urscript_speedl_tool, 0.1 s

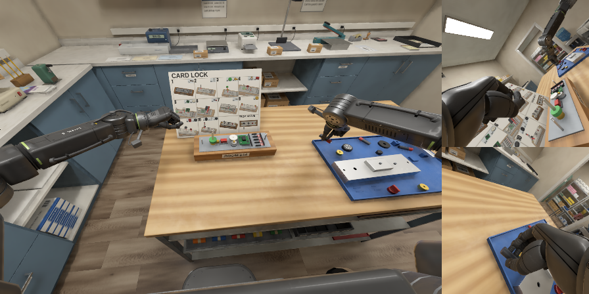R 425 439 447, 0 100 0, 84 0 55, 10, tips 13 29 105, 20 51 106, 5 51 106, -8 35 47, -18 35 43. L -153 377 452, 59 73 34, -67 68 -30, 0, tips 29 -54 85, 17 -35 54, 4 -34 54, -8 -32 49, -19 -32 46. Base. Head -5 48. Camera 548, 0 74 67, 100 0 0

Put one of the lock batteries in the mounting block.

speedl(in_tool([0.134, -0.085, -0.013, -0.05, 0.01, -0.71]), a=5) # right
rq_move(255) # right
set_thumb([0.000, 0.000, 0.000]) # right
set_index([0.000, 0.000, 0.000]) # right
set_middle([0.000, 0.000, 0.000]) # right
set_ring([0.000, 0.000, 0.000]) # right
set_little([0.000, 0.000, 0.000]) # right
speedl(in_tool([0.000, 0.000, 0.000, 0.00, 0.00, 0.00]), a=5) # left
rq_move(255) # left
set_thumb([0.000, 0.000, 0.000]) # left
set_index([0.000, 0.000, 0.000]) # left
set_middle([0.000, 0.000, 0.000]) # left
set_ring([0.000, 0.000, 0.000]) # left
set_little([0.000, 0.000, 0.000]) # left
set_base([0.000, 0.000, 0.00])
set_head([0.00, 0.00])
